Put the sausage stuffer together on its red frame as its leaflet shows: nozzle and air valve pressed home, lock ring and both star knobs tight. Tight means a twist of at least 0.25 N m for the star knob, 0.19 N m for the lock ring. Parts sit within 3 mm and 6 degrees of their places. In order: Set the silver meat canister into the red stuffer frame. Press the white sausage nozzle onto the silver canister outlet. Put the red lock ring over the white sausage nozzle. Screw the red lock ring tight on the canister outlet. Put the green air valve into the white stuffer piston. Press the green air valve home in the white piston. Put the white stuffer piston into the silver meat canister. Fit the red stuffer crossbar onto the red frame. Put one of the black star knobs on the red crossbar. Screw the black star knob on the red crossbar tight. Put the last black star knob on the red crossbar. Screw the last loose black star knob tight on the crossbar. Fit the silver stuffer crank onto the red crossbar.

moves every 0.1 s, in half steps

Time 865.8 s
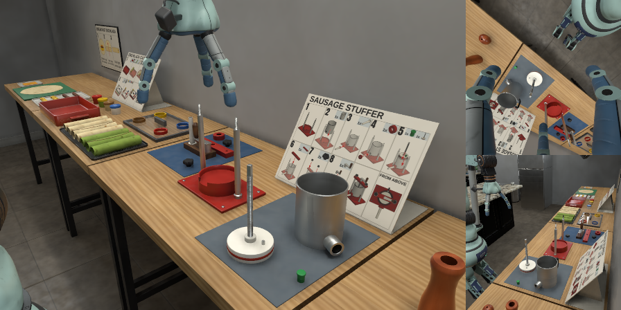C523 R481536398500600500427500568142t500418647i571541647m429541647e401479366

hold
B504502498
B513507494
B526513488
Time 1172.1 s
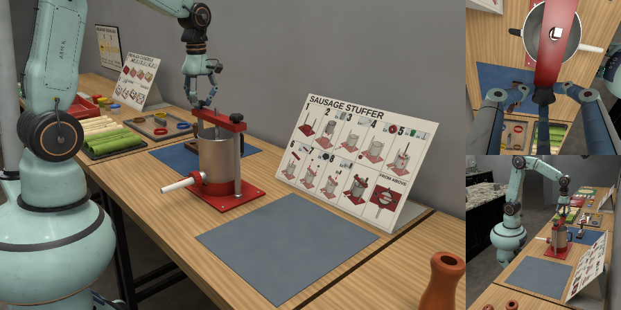C523 R471577528500600500403500476033t500476646i522513646m479513646e411483473

R498500499500590500500
R498500499500592500500t500509497i489494496m511491495
R499500498500592500500t500511496i488493495m512491494
R499500498500590500500t500512495i486492494m514490493
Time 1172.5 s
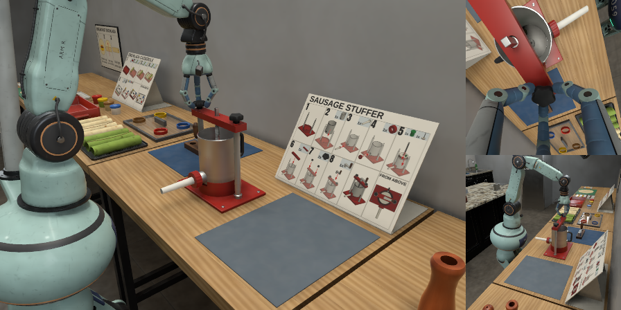C523 R470577528500600500410500543033t500476646i522513646m479512646e411483472

R498500499499592502500i487492494
R500500500499592502500
R500500500500592500500
R500500500500592500500
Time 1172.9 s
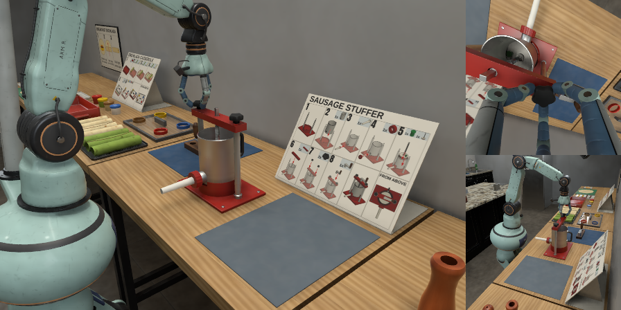C523 R470577528500600500458500591033t500476646i521512646m479512646e411483473

R500500500500592500500
R500498500500592500500
R500498500500592500500
R500500500500592500500
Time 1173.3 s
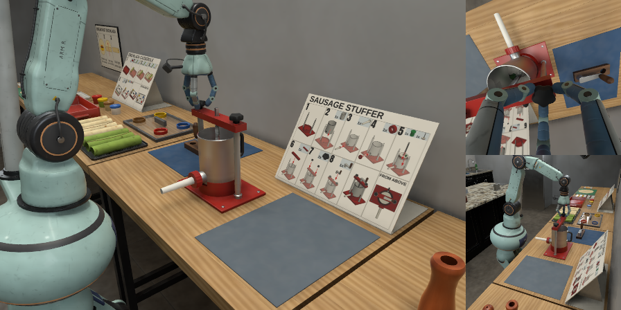C523 R470577528500600500516500599033t500476646i522512646m479512646e411483473

R500500500500592500500
R500498500500592500500
R500498500500592500500
R500498500501592498500
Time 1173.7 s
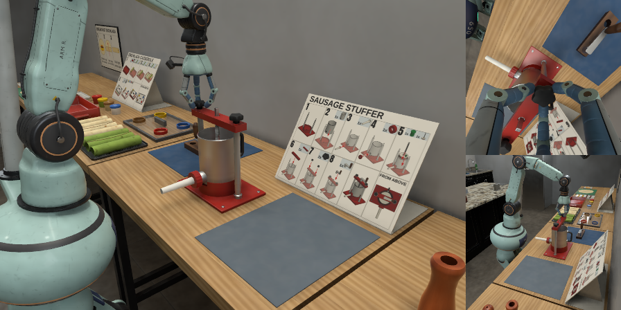C523 R470577528500600500581501558033t500476646i522512646m479512646e411483473

R500498500501592498500i487493494m513489493
R500498500500590500500
R500498500502592501500
R500498500500592500500
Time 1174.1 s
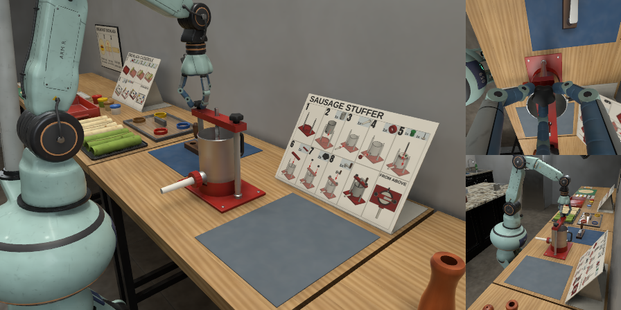C523 R470577528500600500600500502033t500476646i522512646m479512646e411483473

R501498498500592500500
R502498499500592500500
R501498498500592500500
R500498500500592500500
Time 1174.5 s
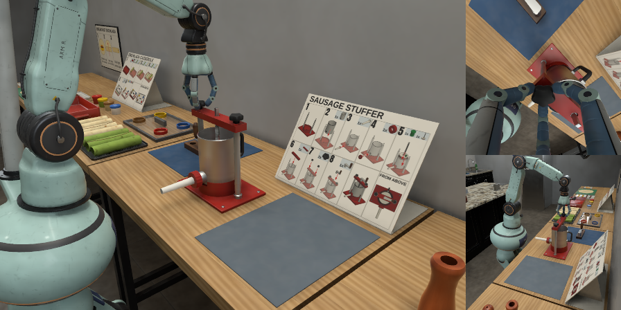C523 R470577528500600500573500432033t500476646i522512646m479511646e411483473

R500498500500592500500
R500496500500592500500
R500496500498592499500
R500496500498592499500
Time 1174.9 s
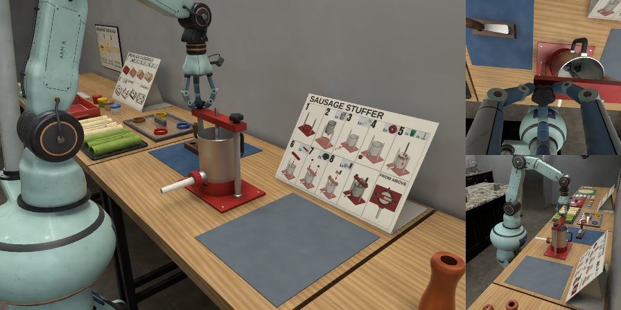C523 R470577528499600500513500401033t500476646i521512646m479512646e411483473

R500496500501592498500
R500496500501588498500
R500496500500566500500
R500496500500544500500
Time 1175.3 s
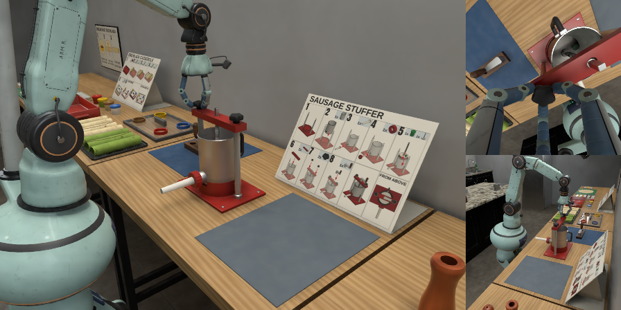C523 R470577528500600500453500411033t500476646i521512646m479512646e411483473

R500496500500520500500t500511496i490493496m511491495
R500496500500506500500t500509497i493494497m508492496
hold
hold
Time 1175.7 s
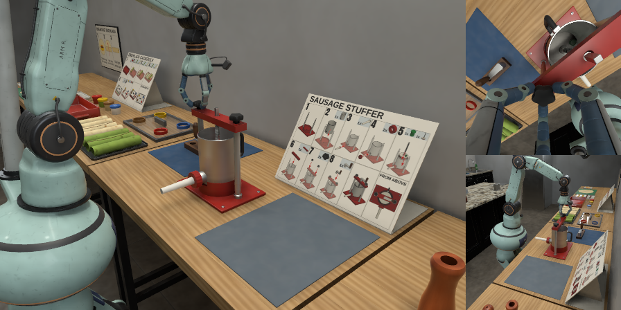C523 R470577528500600500445500416033t500476646i522512646m478512646e411483473

Ri492495496
hold
hold
R500496500
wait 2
Rt500505498i496497498m504496498
Rt500499500i500499500m501500500
Rt500498500i502501500m498501500
Rt500496500i504502500m496502500
Rt500493500i506504500m494503500
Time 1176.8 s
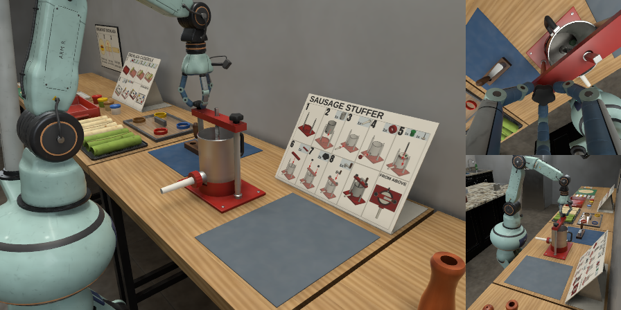C523 R470576528500600500445500416037t500474647i524513647m477513647e411483472

Ri505503500m495503500
Ri502502500
hold
R498500499500492500500
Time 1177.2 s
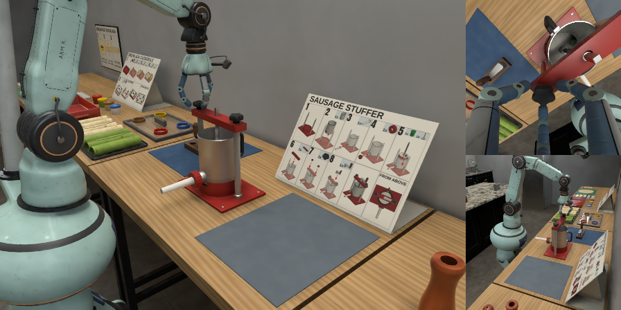C523 R470576528500600500445500416049t500468647i528516646m472516647e411483472

R498500499500480500500
R500500500500454500500
R501500498500422500500
R501500498500404500500
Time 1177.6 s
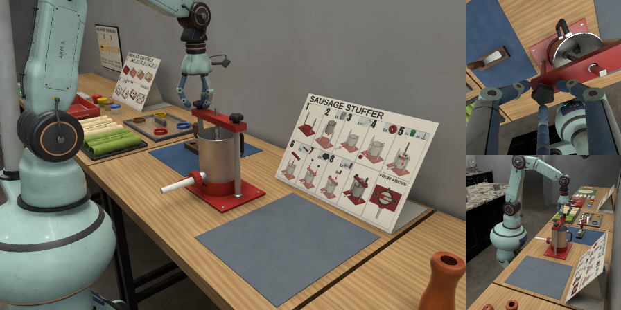C523 R470576528500600500478500403049t500467647i528517646m472516647e411483472

R500500500500398500500
R502500501500394500500
R502500501500396500500
R500500500500396500500
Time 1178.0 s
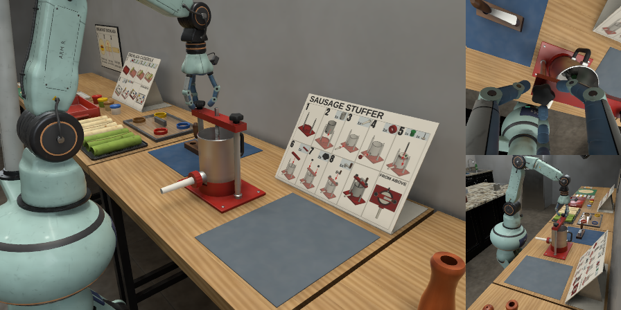C523 R471576528500600500552500415049t500467647i528517646m472516647e411483472

R500500500500394500500
R500500500500394500500
R501500498500396500500
R500500500500396500500
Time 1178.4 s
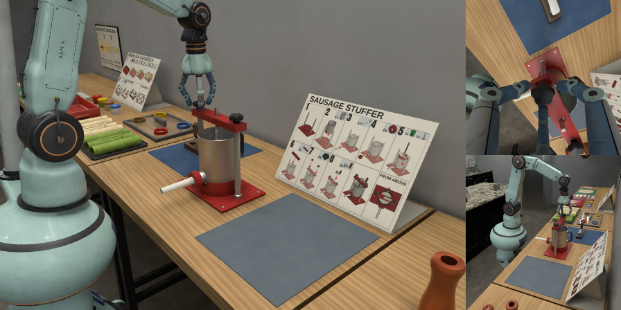C523 R470576528500600500597500477049t500467647i528517646m472516647e411483472

R500500500500394500500
R500500500500396500500
R500500500500396500500
R502500501500394500500
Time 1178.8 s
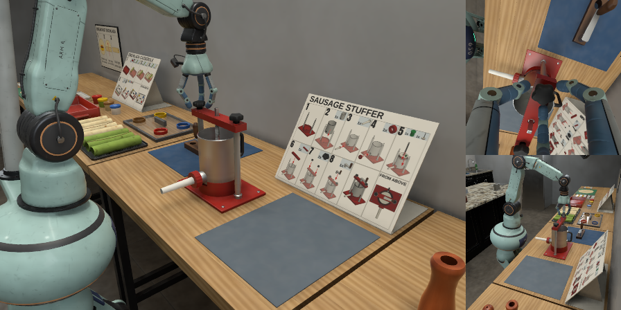C523 R470576528500600500585500553049t500467647i528517646m472516647e411483472

R502500501500394500500
R500500500500396500500
R498500499500398500500
R500500500498396499500
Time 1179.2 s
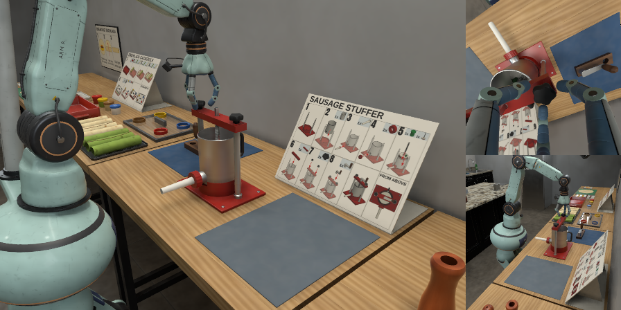C523 R471576528500600501523499597049t500467647i528517646m472516647e411483472

R500500500498394499500
R499500502500396500500
R499500502500394500500
R500500500500396500500
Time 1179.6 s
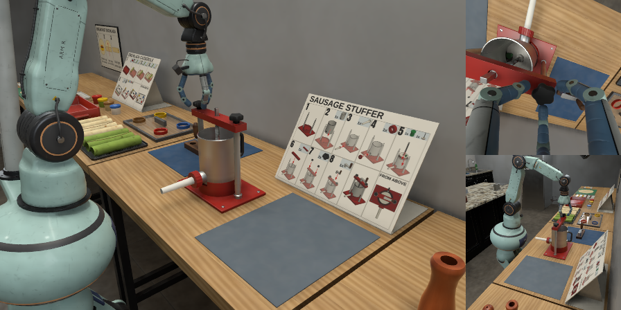C523 R471576528500600500447500585049t500467647i528517646m472516647e411483473

R500500500500396500500
R500502500500396500500
R500502500500396500500
R500500500500394500500
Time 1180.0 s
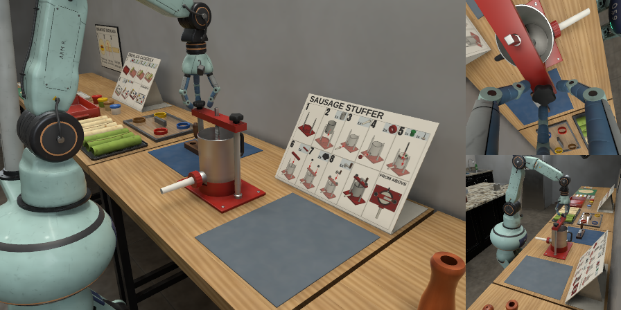C523 R471577528500600500402500522049t500467647i528517646m472516647e411483473

R500498500500396500500
R498500499500412500500
R498502499500440500500
R500500500500468500500
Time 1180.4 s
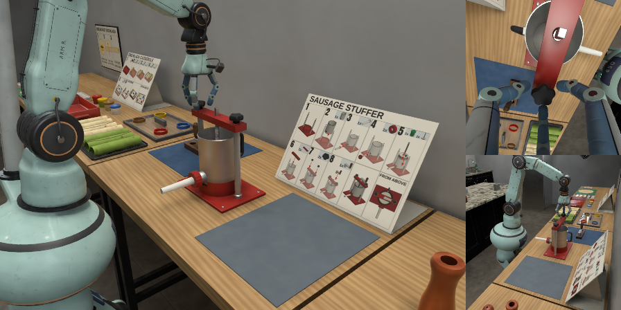C523 R470577528500600500409500460049t500467647i528517646m472516647e411483473

R500500500500488500500
hold
hold
Rt500505500i491495500m505498500
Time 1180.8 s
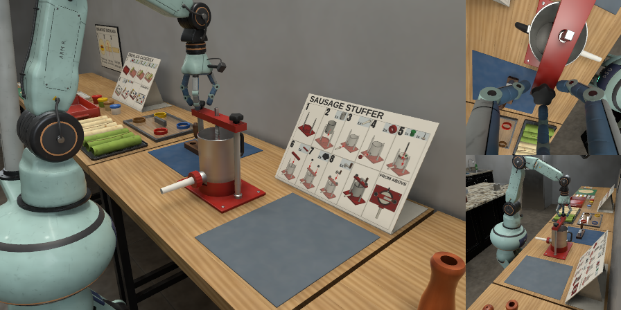C523 R470577528500600500411500455049t500467647i528517646m472516647e411483473

hold
Rt500505500i496497500m505497500
Rt500505500i499499500m505497500
Rt500503500i499499500m502498500
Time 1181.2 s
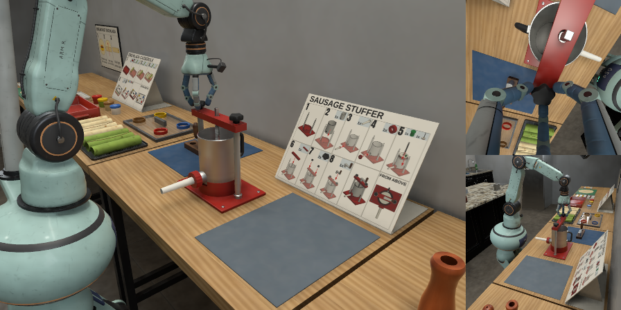C523 R470576528500600500411500455036t500474647i523513647m478513647e411483473

Rt500503499i494496498m505497498
Rt500506497i489493496m508495496
Rt500508496i488493494m510494495
Rt500507497i489493495m509495496
hold
Ri489493495m509495496
Rt500507497i488493495
Rm510495496
hold
R501498502500502500500t500508497i487492494
R501500502500514500500m511494495
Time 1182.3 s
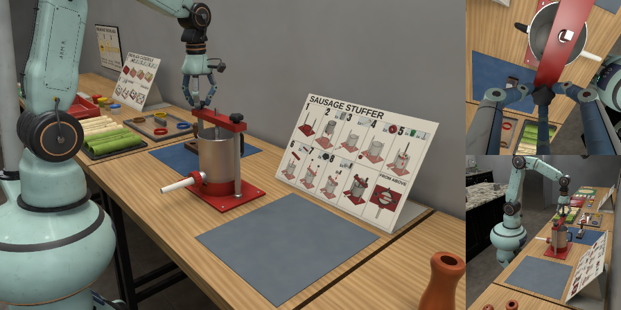C523 R470577528500600500410499455033t500475646i521512646m479512646e411483473

R499500502501528498500t500509497i486492494m512494495
R499500502501548498500t500510496i484491492m513492494
R501500502500564500500m512492494
R502498501500572500500
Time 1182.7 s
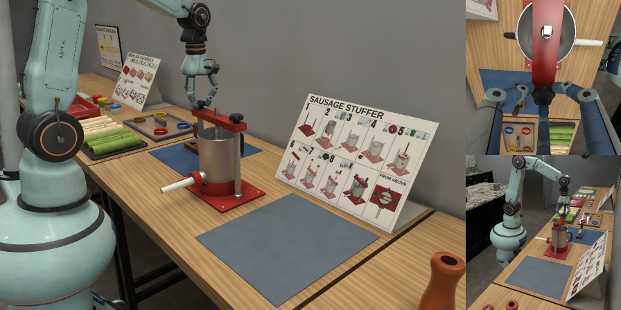C523 R470577528500600500401500487033t500475646i522512646m480512646e411483473

R502498501500574500500
R502498501500574500500
R502498501500574500500
R502498501500574500500
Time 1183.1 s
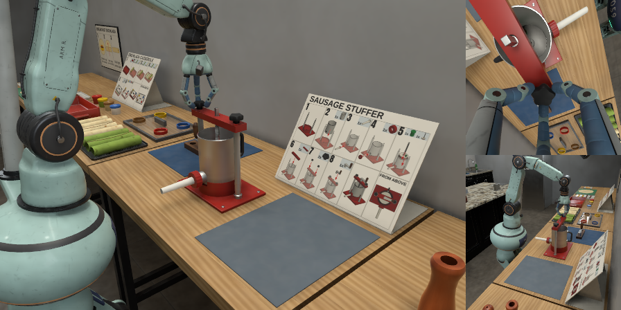C523 R470577528500600500409500541033t500475646i521512646m480512646e411483473

R502498501500574500500
R502498499501576498500
R502498499501576498500
R502498499500574500500
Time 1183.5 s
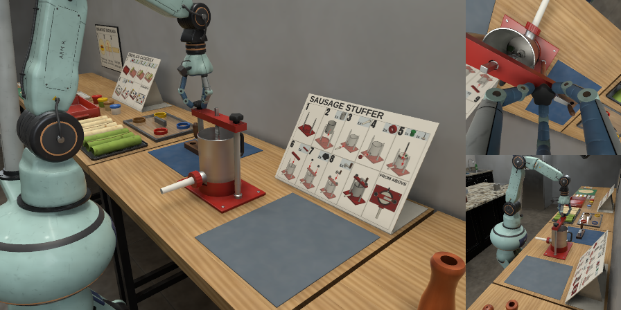C523 R470577528500600500444500583033t500475646i521512646m480512646e411483473

R502496499500574500500
R501496498500574500500
R501498498500574500500
R501498498500574500500
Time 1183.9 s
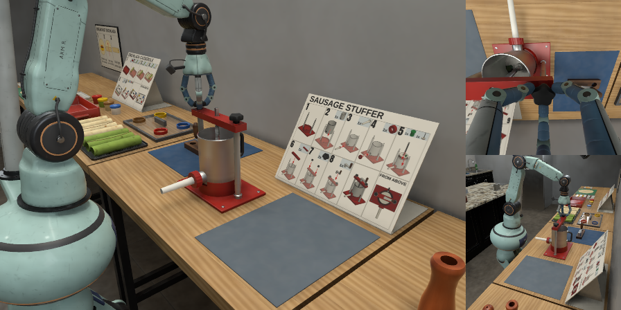C523 R470577528500600500489500599033t500475646i521512646m480512646e411483473

R500498500500574500500
R500498500500572500500
R501498498500574500500
R501498498500572500500
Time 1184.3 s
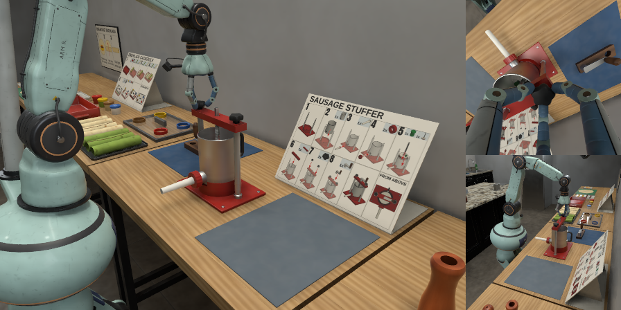C523 R470577528500600500549500587033t500475646i521512646m479512646e411483473

R500498500500572500500
R500498500500574500500
R500498500500574500500i483492492m511492494
R500496500500574500500
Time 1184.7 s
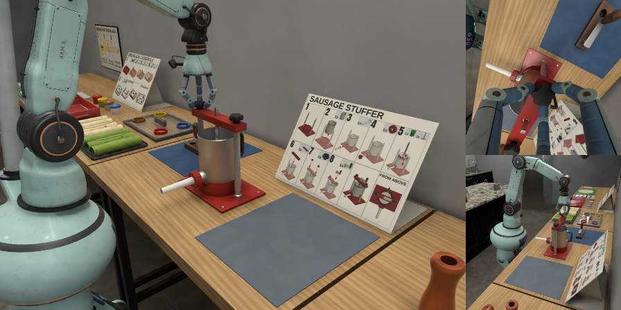C523 R471577528500600500587500549033t500475646i521512646m479512646e411483473

R498496499500574500500
R498496499500572500500
R498496499500574500500
R500496500500574500500m510490494
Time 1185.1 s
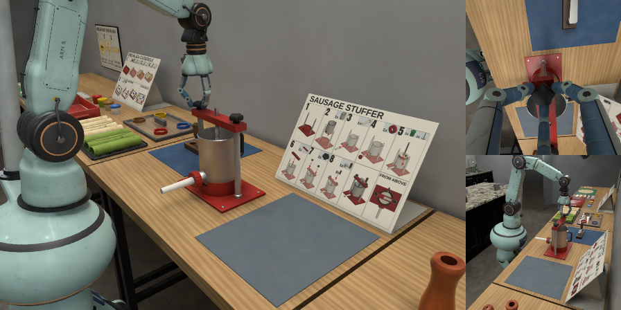C523 R470577528500600500600500496033t500475646i522511646m480513646e411483473

R500496500500570500500
R500500500500478500500i481495492m508488495
Ri482498493m508485495
hold
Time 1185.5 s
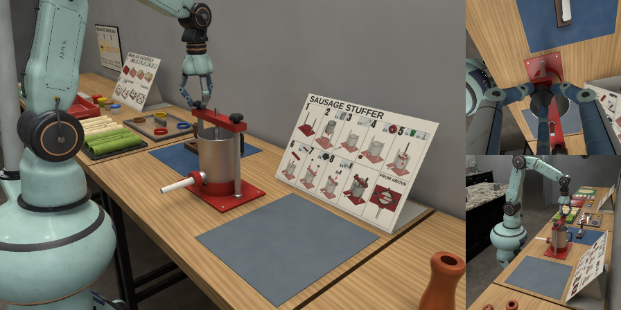C523 R471577528500600500600500492032t500475646i518512646m477513646e411483473

Ri487494494m513489494
hold
Rt500515494i482490490m520485489
Rt500523489i473485482m529480481
R498500493500500500500t500524488m529479480
R496500493500502500500
R496500493500504500500
